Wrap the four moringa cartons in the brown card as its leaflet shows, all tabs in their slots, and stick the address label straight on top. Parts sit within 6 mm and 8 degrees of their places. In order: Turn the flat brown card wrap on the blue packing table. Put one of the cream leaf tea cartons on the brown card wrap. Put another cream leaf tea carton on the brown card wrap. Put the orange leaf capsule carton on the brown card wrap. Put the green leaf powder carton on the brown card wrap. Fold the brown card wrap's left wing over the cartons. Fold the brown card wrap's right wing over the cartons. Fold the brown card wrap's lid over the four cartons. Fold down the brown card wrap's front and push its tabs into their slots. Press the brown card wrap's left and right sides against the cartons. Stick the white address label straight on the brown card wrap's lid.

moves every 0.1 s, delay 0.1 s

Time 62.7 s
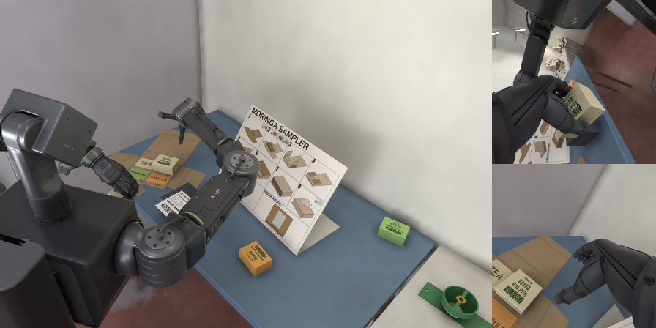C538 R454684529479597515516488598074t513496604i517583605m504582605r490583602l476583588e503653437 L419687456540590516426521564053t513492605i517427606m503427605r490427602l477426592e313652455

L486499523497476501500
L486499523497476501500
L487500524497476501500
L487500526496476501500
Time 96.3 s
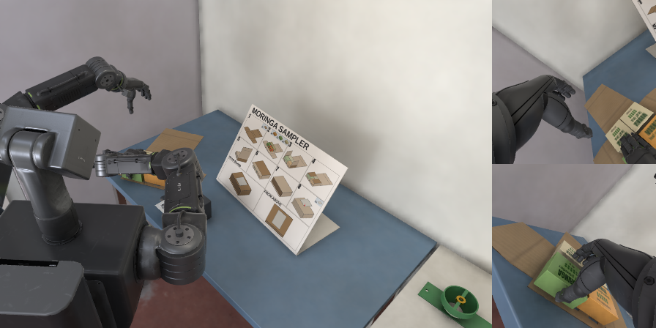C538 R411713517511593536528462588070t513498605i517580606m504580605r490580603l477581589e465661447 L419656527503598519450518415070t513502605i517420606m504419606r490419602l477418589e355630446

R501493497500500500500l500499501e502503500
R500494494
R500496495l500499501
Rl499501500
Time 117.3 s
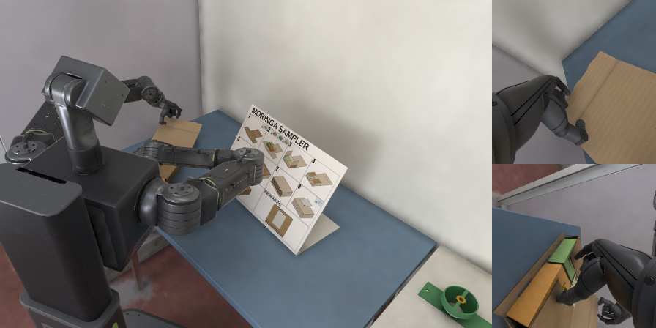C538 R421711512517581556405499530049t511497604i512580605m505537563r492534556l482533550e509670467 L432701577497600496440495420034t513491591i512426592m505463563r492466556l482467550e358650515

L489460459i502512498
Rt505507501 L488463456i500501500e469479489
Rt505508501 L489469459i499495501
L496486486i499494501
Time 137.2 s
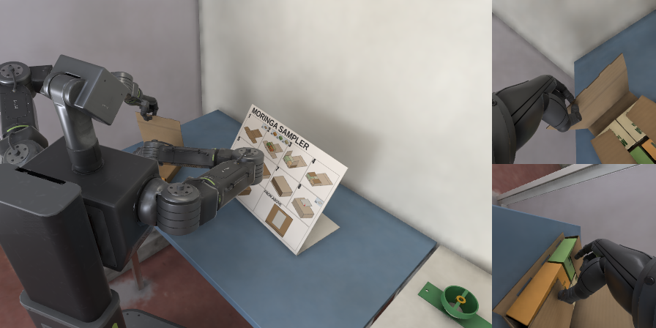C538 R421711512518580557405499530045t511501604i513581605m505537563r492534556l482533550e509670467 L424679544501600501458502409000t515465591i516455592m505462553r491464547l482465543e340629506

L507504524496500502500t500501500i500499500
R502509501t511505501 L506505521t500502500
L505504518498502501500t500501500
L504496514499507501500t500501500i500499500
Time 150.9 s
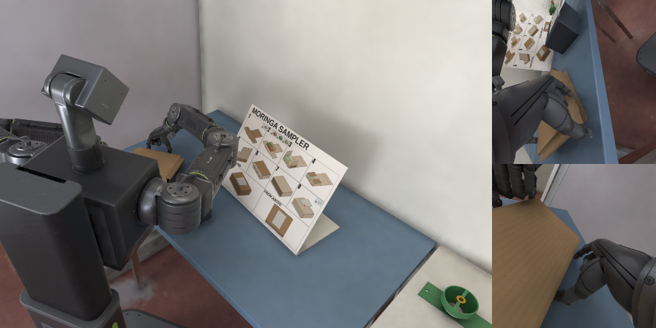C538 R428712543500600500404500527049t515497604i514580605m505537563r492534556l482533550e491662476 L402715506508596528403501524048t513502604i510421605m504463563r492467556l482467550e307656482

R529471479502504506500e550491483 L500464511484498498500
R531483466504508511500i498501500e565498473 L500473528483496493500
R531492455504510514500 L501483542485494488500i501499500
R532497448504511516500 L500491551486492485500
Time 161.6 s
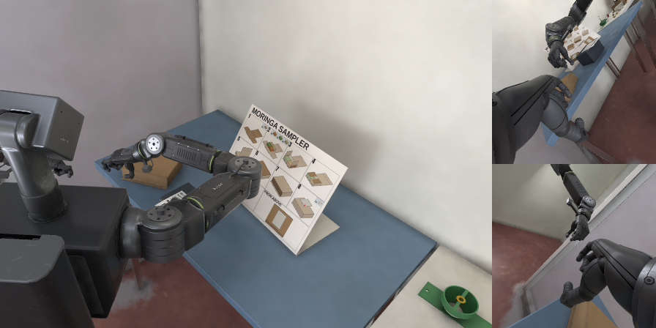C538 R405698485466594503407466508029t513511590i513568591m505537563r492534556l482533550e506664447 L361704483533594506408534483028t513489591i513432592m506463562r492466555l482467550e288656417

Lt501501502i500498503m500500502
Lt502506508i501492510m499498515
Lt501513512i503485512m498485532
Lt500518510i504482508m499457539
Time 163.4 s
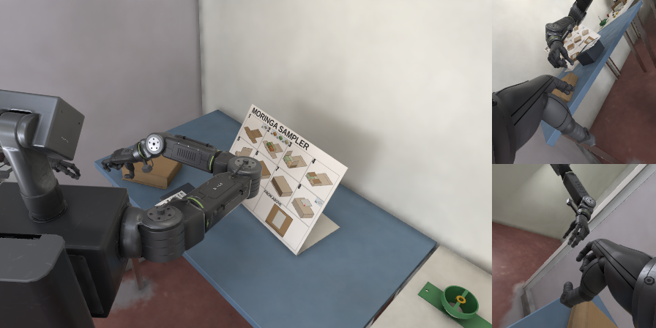C538 R405698485466594503406466508029t513511590i513568591m505537563r492534556l482533550e507664447 L361704483534594506408534482081t513511603i520412605m505411605r492466555l482467550e287656416

R554494523497505499500 L554498469501490486500t500484501i500511500m500512500
R558494524497505499500 L559497469502490484500t500488500m500512500
R559494526497505498500e520496485 L555498474504491482500t500489500i501506499m500512500
R558494526496505498500e517493487 L550499479507493480500t500493500i501510500m500511500
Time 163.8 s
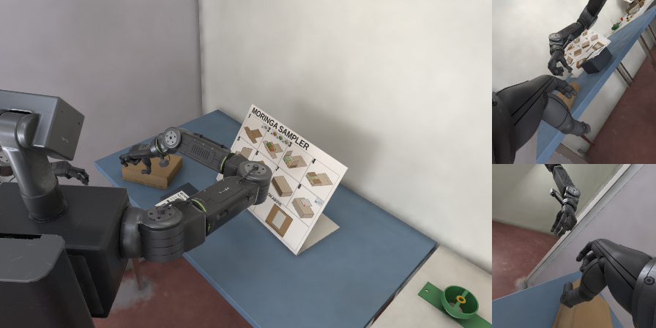C538 R423696492467594502407467515029t513511590i513568591m505537563r492534556l482533550e515664440 L379703473547587512417548474055t513493605i519425605m505425605r492466555l482467550e287659414

R557494526496505498500 L548500483509494480500t500491500i500502500m500501500
R557493525497505498500 L549501484510494480500t502478496i499508500m500506499r500500498l501500498
R558494525497505498500 L549501484510494479500t500500499i500503500m500502500r500501500l501500500
R558494526497505498500 L549501483509493479500t501492498i500509499m500509499r500500499l500500499
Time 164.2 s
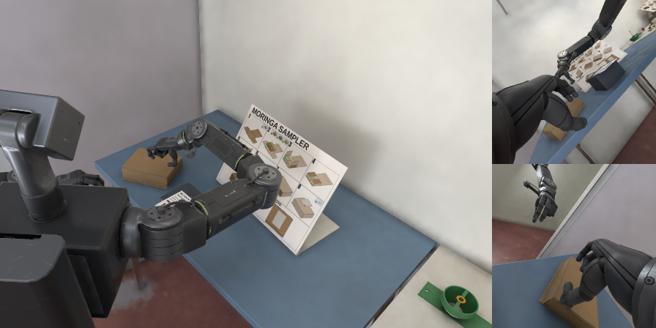C538 R443694501469595499407470522029t513511590i513568591m505537563r492534556l482533550e519662436 L396703467565573522432569474031t513477603i520433606m505433605r492466555l482467549e291675414

R558494526497505498500 L549500480508492480500t499511501i500500499m500500501r500500501l500500501
R554494524497505497500e500492501 L551500476507491482500i500499500m500499500
R538496516 L553499471504491484500e549570475
R520497508 L555499466502492485500e553561474
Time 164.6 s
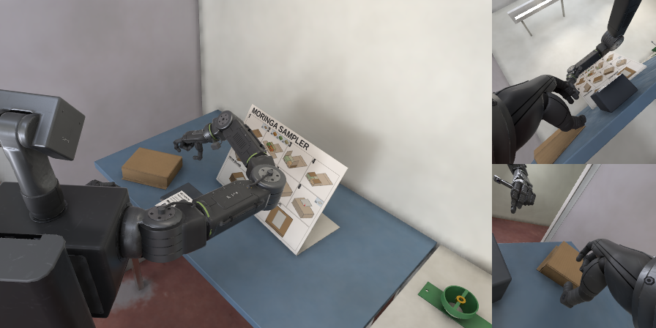C538 R462692509470595497408472528029t513511590i513568591m505537563r492534556l482533550e520661436 L413703460577554534452584475037t513485604i520435605m505435605r492466555l482467550e304702406

L555498463501492486500e558556468
L552498462501493487500e561549460
L536498472501494491500e546533466
L519498485e526516480
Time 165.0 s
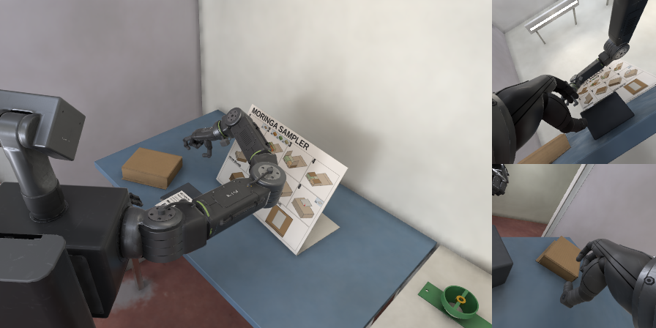C538 R465692510471596497408473529029t513511590i513568591m505537563r492534556l482533550e520660436 L431702448581541541468590472039t512487604i520435605m505435605r492466555l482467550e322719394

Le510505493
hold
L499500499
hold
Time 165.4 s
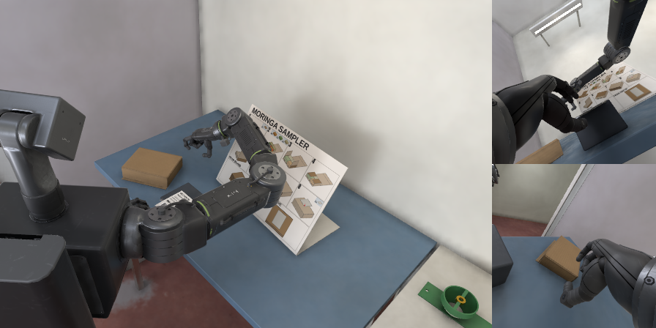C538 R465692510472596497408474529029t513511590i513568591m505537563r492534556l482533550e520660436 L434702446581539543471591472039t512487604i520435605m505435605r492466555l482467550e324720392

hold
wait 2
R498499499 L498500499
hold
hold
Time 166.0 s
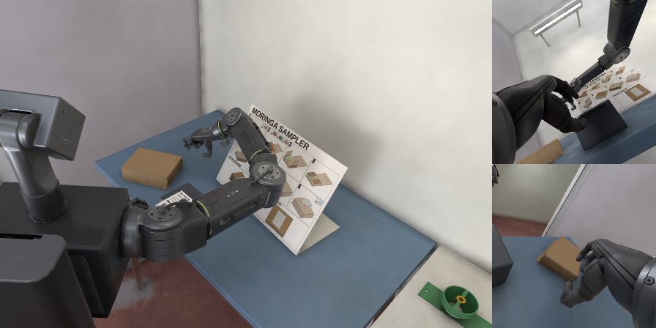C538 R465692510472596497408473529029t513511590i513568591m505537563r492534556l482533550e520660436 L434702446581539543471591472039t512487604i520435605m505435605r492466555l482467550e324720391

hold
hold
R499499499 L510503507500501500500t500498500i500501500
L520505514t501493500i500503500m500503500r500500499l500500499
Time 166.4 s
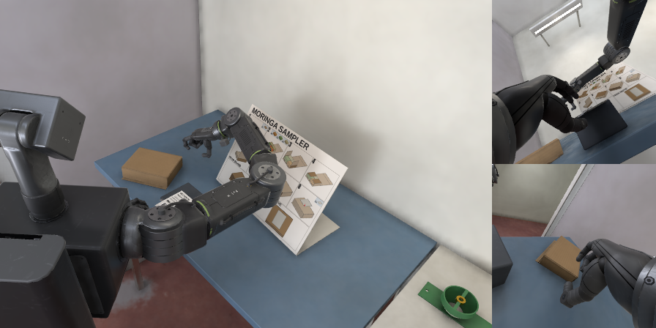C538 R465692510472596497408474529029t513511590i513568591m505537563r492534556l482533550e520660436 L435702446581539543471591472039t512486604i520435605m505435605r492466555l482467550e325720392

L526505518t500496500i500504500m500504500r500500501l501500500
L525504517t500497500i500502500m500502500r500500499l500500499
L522502514i500502500m500501500r500500501l500500501
L518500512t500497500i500505500m500504500
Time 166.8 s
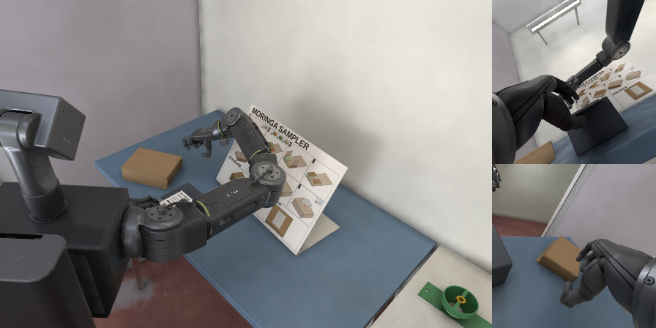C538 R465692510472596497408474529029t513511590i513568591m505537563r492534556l482533550e520660436 L444704452582539542471591472031t513482604i520438605m505438605r492466555l482467550e333723400

L511497508
L505494504t500497500i500505500m500505500e504499513
L501494500t500497500i500505500m500505500
Lt500497500i500504500m500504500l500500499
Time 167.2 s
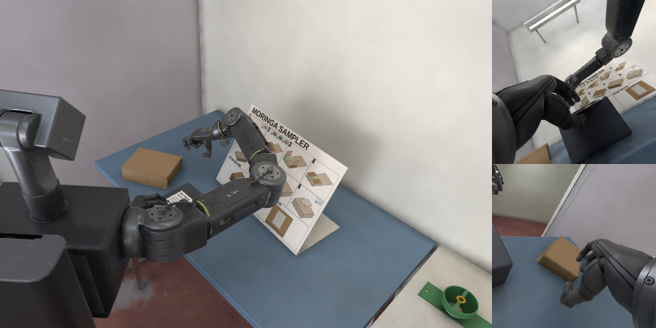C538 R465692510472596497408473529029t513511590i513568591m505537563r492534556l482533550e520660436 L447703454582539542470591472022t513479604i520445605m505443605r492466556l482467551e335723405

Lt500497500m500504500
Lt500497500i500504500m500505500
Lt500497500i500505500
Lt500496500i500506500m500505500
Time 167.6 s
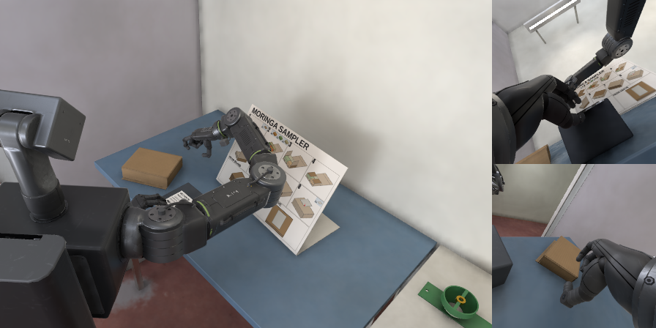C538 R465692510471596497408473529029t513511590i513568591m505537563r492534556l482533550e520660436 L447702454582540542470591472014t513475604i520449606m505449605r492466556l482467550e335722405

Lt500496500i500506500m500505500
Lt500496500i500506500m500505500
Lt500496500i500506499m500505500
Lt499496500i500504499m500505500
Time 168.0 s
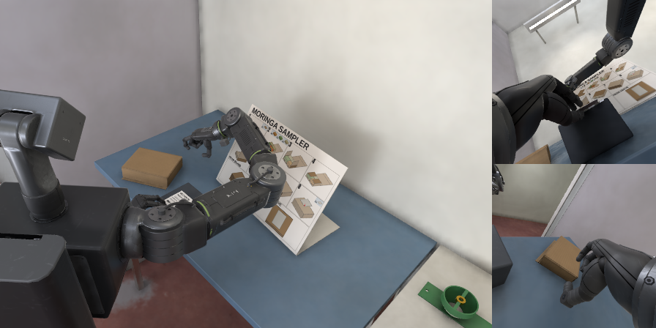C538 R465692510471596497408473529029t513511590i513568591m505537563r492534556l482533550e520660436 L447702454582540542470591472003t513471604i520457606m505455605r492466556l482467550e335722405

Lt499496500
Lt500496500i499500500
Lt500495500m500500499
Lt500496499i499501500m500503499r500500499
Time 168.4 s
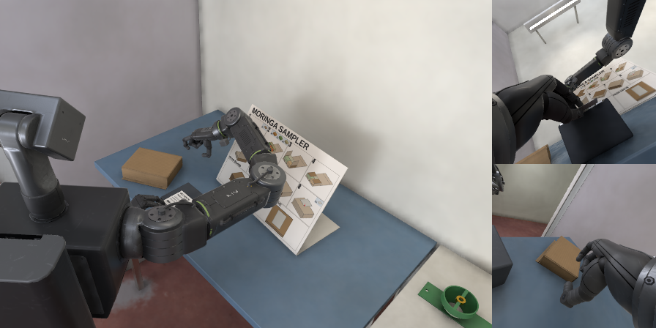C538 R465692510472596497408473529029t513511590i513568591m505537563r492534556l482533550e520660436 L447702454582539542470591472000t513469605i520457605m505456606r492466556l482467550e335722405

Lt500493497i499504498m500505497r500500498l500500499
Lt501489495i499507497m499508496r500500497l501500498
hold
Lt501488496r500500498l501499498
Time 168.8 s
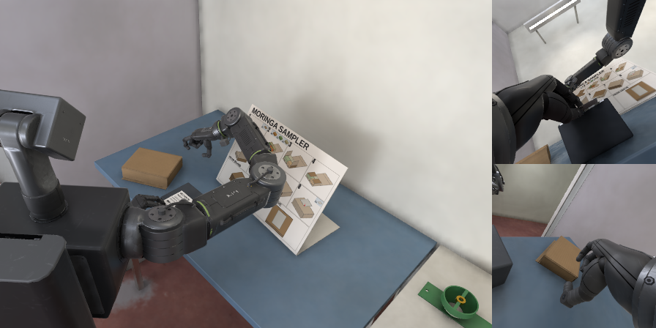C538 R465692510471596497408473529029t513511590i513568591m505537563r492534556l482533550e520660436 L447702454582539542470591472000t513468604i520458605m504458605r492466553l482467548e335722405

Lm500506497r500500498l501500498
Lr500500498l500500498
Lr500500498l500500498
Lr500500498l500500498
hold
Lr500500498l500499498
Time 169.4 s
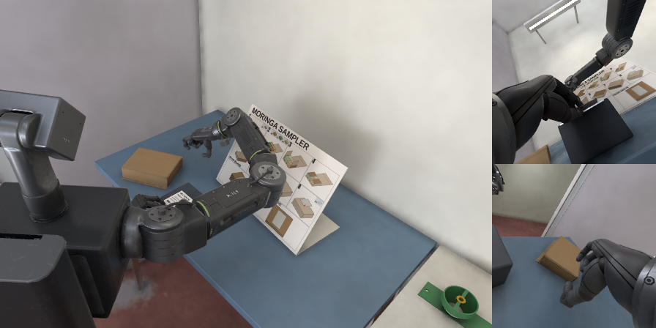C538 R465692510471596497408473529029t513511590i513568591m505537563r492534556l482533550e520660436 L447702454582539542470591472000t513467604i520459605m505458605r492466550l482467545e335722405

L499499500
hold
Lr500499499l500499499
hold
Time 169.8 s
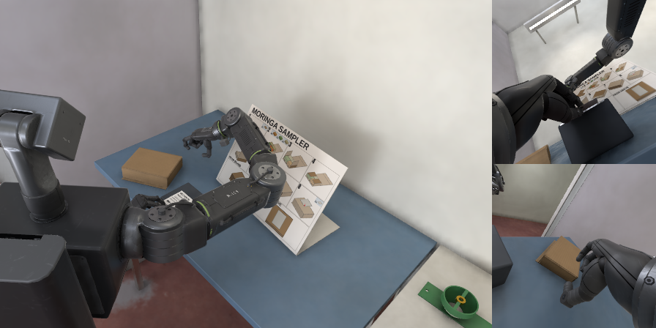C538 R465692510471596497408473529029t513511590i513568591m505537563r492534556l482533550e520660436 L447702454582539542470591472000t513467604i520459605m505458605r492466548l482465543e335722405

hold
L499493500
L499487500t500489496r499499499
L498483499
L497480498
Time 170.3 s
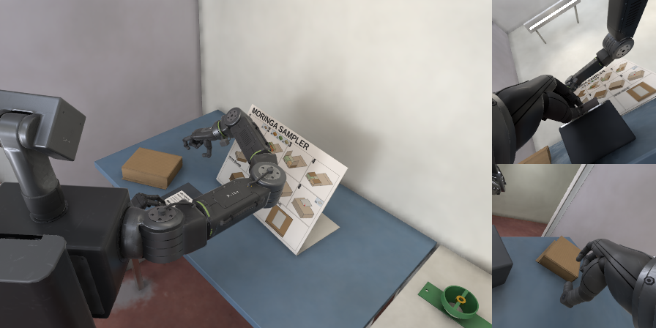C538 R465692510471596497408473529029t513511590i513568591m505537563r492534556l482533550e520660436 L447700454582540542470591472000t513467604i520459605m505458605r492465547l482465543e334721409

L496473496
L495465496
L494460495e492481534
L493460494
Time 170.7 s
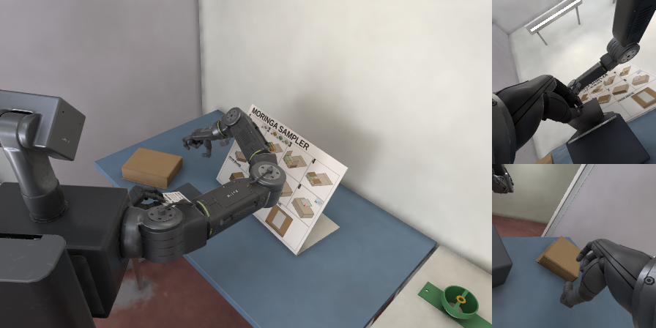C538 R465692510472596497408473529029t513511590i513568591m505537563r492534556l482533550e520660436 L446690454582539542470591472000t513467604i520459605m505458605r491465547l482465543e332715420

L494471494
hold
hold
hold
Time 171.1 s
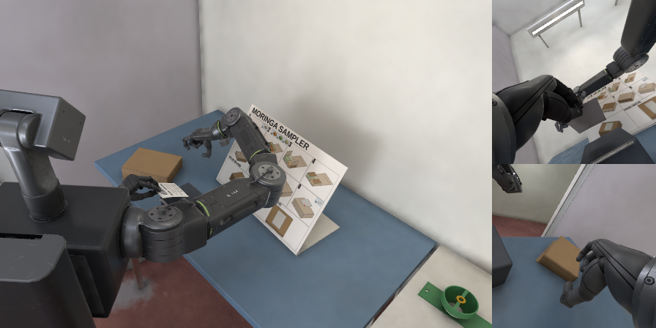C538 R465692510472596497408473529029t513511590i513568591m505537563r492534556l482533550e520660436 L444682452582540542470591472000t512467604i520459605m505458605r491465547l482465543e331712425

hold
R489499509500505495500t500502500i500498500 L490502519503495496500
R480500520500509489500t500504499i500496499m500500499r500500499 L480506538505490493500
R472500528500512485500t500501500i500498500m500500499r500501500 L474510552507486491500e509523461
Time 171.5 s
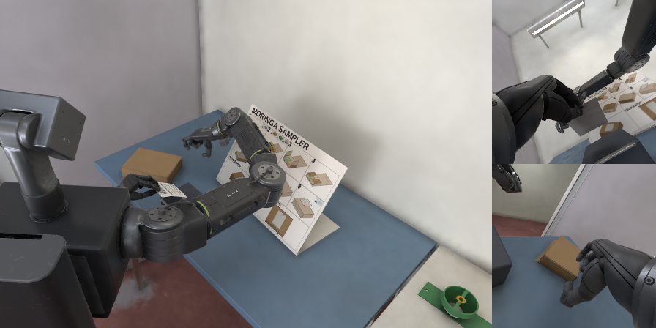C538 R464692512474597498408476531028t513512590i513567591m505537563r492534556l482533550e518659438 L443682456581537545473592472000t512467604i520459605m505458605r491465547l482465543e330714422

R470500530501512484500t500504499i500496499r500500499 L473511557507485492500e522527458
R470500530501513483500t500499501i500501501m500500501r500500501 L476512559505484495500e526521473
R472500528501512484500m500500501 L480512561501484498500e524512493
R480500520501509488500 L483510562499485500500e521504509
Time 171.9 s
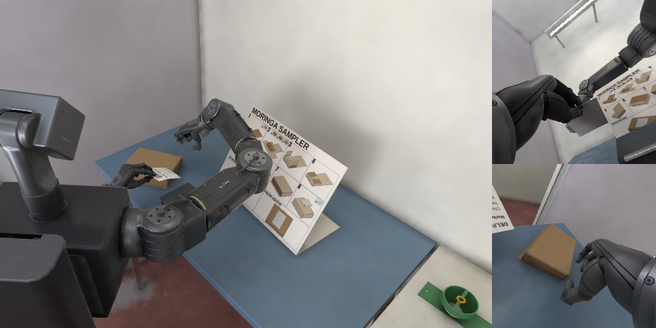C538 R455693522492600499411493544024t513514590i513564591m505537562r492534555l482533550e507654447 L435685476575527560485596475000t512467604i520459605m505458605r491465547l482465543e337720413

R489500511 L483509562498485501500e520499517
R496499503 L481508561498484502500e517497519
L479508560498484503500e516495520
L475508559498484503500e515494520
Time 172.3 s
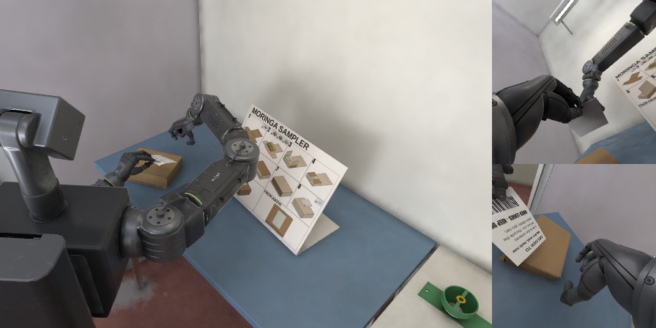C538 R452693527500600499413500549026t513513591i513565592m505537563r492534556l482533550e503652450 L430688498563529572489595471000t512467604i520459605m505458605r491465547l482465543e343720418

L474508555497485503500e514494519
L480505538498489502500e510495514
L489502520499493501500t501489496i498506498m500505498r500499500
hold
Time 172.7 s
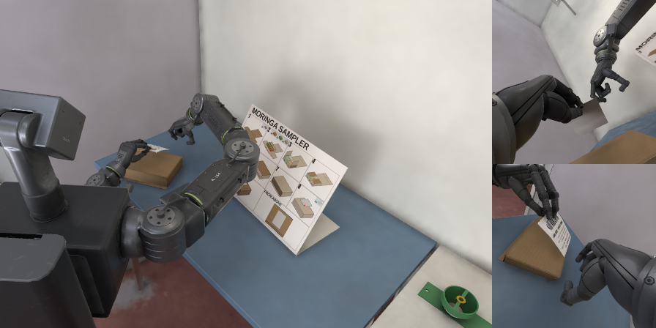C538 R452693527500600499413500550026t513513591i513565592m505537563r492534556l482533550e504652450 L423691515551533579490594467000t512467604i520459605m505458605r491465547l482465543e346718423

hold
hold
hold
hold
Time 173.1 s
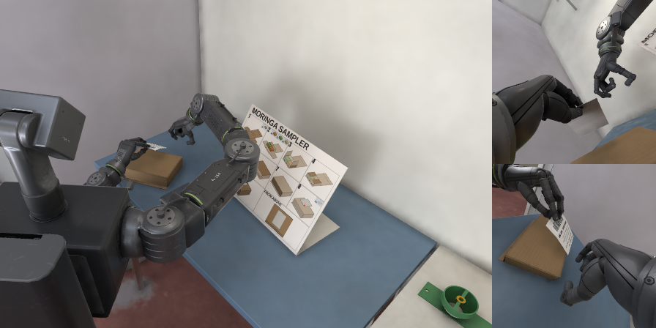C538 R452693527500600500413500550026t513513591i513565592m505537563r492534556l482533550e504652450 L422691516549533580491594467000t512467604i520459605m505458605r491464547l482465543e347718423

L499510497499499497500e511507490
L498519496499498494500e522514479
L498524496e525514477
L499521497499498497500e519510482
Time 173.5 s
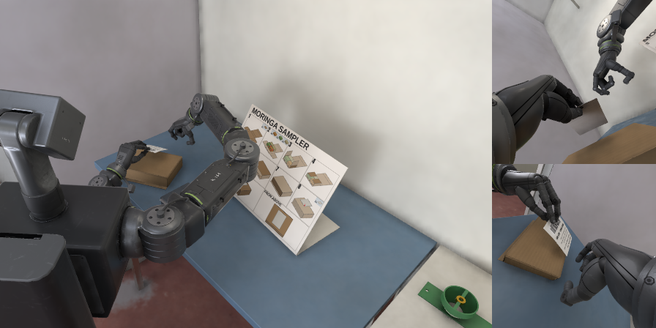C538 R452693527500600500413500550026t513513591i513565592m505537563r492534556l482533550e504652450 L422696516550532581496594466000t512467604i520459605m505458605r491464547l482465543e351722417

L499516496497499499500
L498513495495500500500
L498511493494500501500
L497511493494500502500
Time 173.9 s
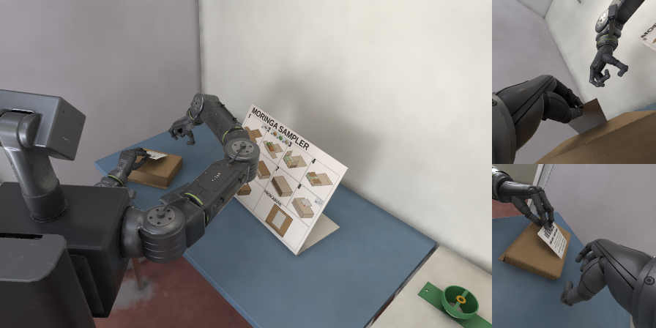C538 R452693527500600500413500550026t513513591i513565592m505537563r492534556l482533550e504652450 L421701515549535580496592462000t512467604i520459605m505458605r491464547l482465543e351722415

L498511493493501502500
R497501499 L498511495493501502500
R481512501500498500500 L499508496
R463525504500496500500
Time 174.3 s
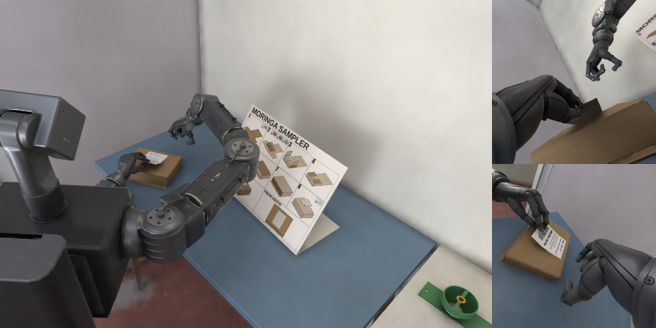C538 R450694527500600500413500549026t513513591i513565592m505537563r492534556l482533550e503652450 L421705513549542576494589455000t512467604i520459605m505458605r491464547l482465543e345721417

R449534505500494500500 L499501499
R445537505501494500500
R450535504501495500500
R459531503501495500500e461515509
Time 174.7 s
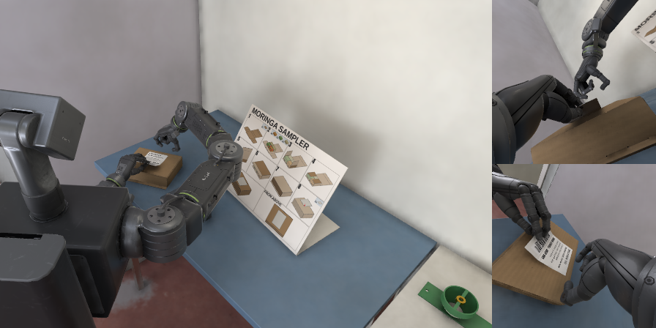C538 R433706530500600499410500543026t513513591i513566592m505537563r492534556l482533550e489659456 L421706513549543576494589454000t512467604i520459605m505458605r491464547l482465543e345721417

R474525501e472511506
R486519500 Lt501492497i498504498m500504498
R495512499 L500497500t500497499i499502499m500501499
L500494501t500501500i500499500m500499500
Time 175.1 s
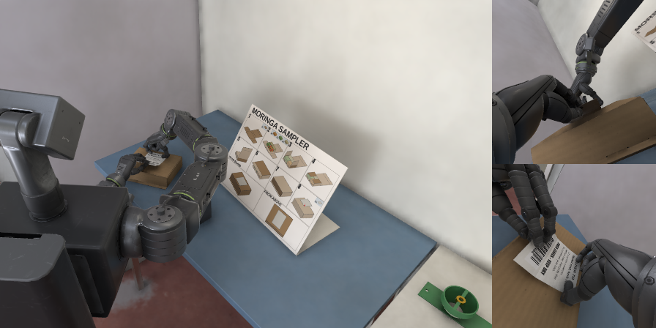C538 R427712531500600500409500541026t513513590i513565591m505537563r492534556l482533550e482662458 L421706513549542576494589455000t512468604i520459605m505458605r491464547l482465543e345720417

L500493503t500501500i501498500m500498500
Rt501500500 L500493504i500499500m500499500
L500493503t500501500i500499500m500499500
L500493503t500504500i500496500m500496500
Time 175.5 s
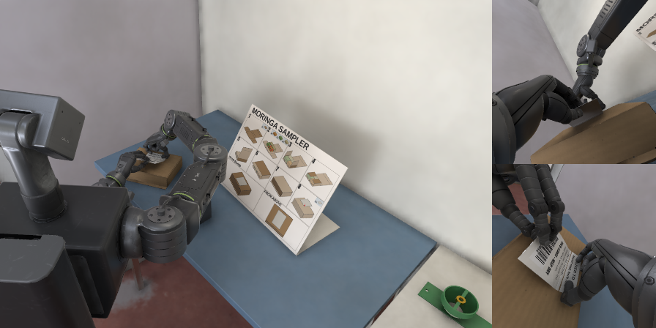C538 R427713531500600500409500541025t513513590i513565591m505537563r492534556l482533550e482662458 L421703514549542576494589455000t512469604i520457605m505456605r491464547l482465543e344719420

L500494502t500512500i500488500m500488500r500502502l500501503
Ri500502501 Lt501519499i501483500m500484500r500503503
Ri499502501 Lt501520499i500484501m500486500r500501505l500502505
Lt501516499r500500504l500500503
